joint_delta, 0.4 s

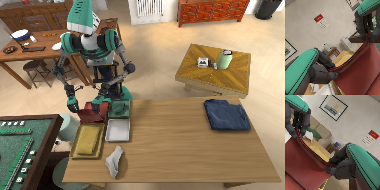R joints 42 38 -51 99 11 -34 44, 619 -76 158, 51 21 -84, 77 32 55, 0, tips 16 38 126, 22 53 126, 5 52 127, -12 47 122, -27 49 109. L joints 31 26 -35 98 15 -38 23, 621 73 156, 50 -20 -84, -78 31 -54, 0, tips 15 -39 126, 20 -55 126, 5 -54 126, -13 -47 122, -28 -49 109. Torso joints 290. Base. Camera 1215 569 1108, -61 -8 -79, -2 100 -9

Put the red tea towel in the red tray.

R457508516528460505518500t501525490i498486494m500490495r500500500l500500500 L461504509522473515510499t502474489i500515494m500508496r500499500l500500500 B500500500
